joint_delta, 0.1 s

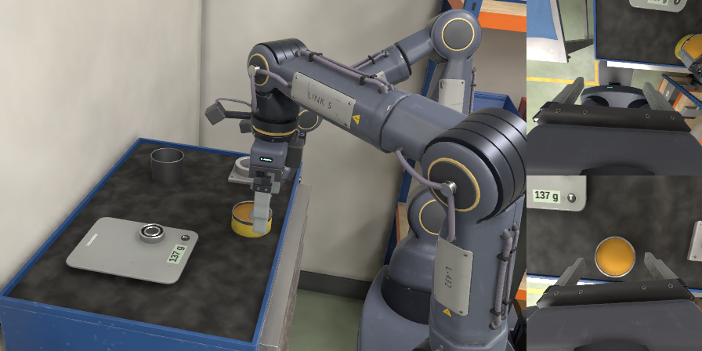R joints 4 5 10 119 -29 40 13, 425 -219 74, 34 6 -94, 16 -99 0, 110. L joints -43 16 -4 85 -14 92 40, 366 52 235, 0 0 -100, 0 -100 0, 110. Torso joints 530. Camera 277 788 696, 12 -87 -48, -98 -17 7

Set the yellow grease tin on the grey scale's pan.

R504500496507499494497500
